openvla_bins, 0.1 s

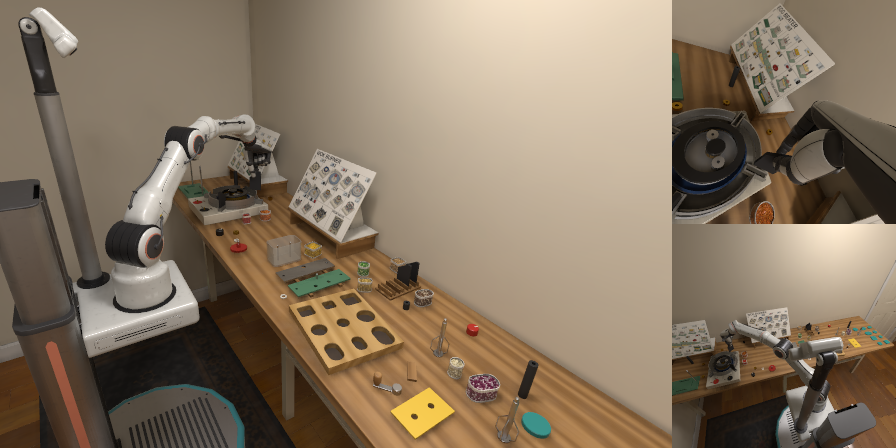R -390 -243 1811, -4 89 45, 24 -43 87, 0, tips 22 54 176, 23 77 179, 9 64 89, -15 61 79, -31 59 72. Base. Camera 748, 5 -91 -41

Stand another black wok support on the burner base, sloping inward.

128 130 130 129 130 127 0 128 128 128 128 128 128 128 128 128 128 128 128 128 128 128 128 128 128
